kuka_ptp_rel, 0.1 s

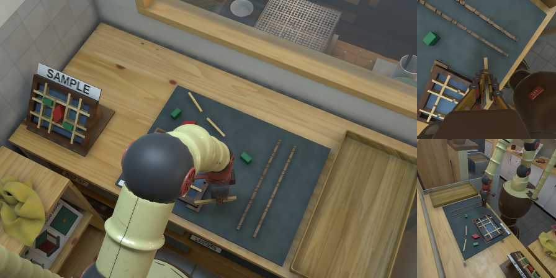R joints -10 5 39 113 -5 25 62, 429 57 104, -2 -4 -100, -74 -67 4, 7. Torso joints 255. Camera 77 -187 1352, 35 28 -89, 59 -81 -2

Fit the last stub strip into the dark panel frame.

PTP_REL {A1 -3.92, A2 1.15, A3 -0.45, A4 -1.42, A5 -0.92, A6 1.08, A7 -3.20}
GRIP(0.1)
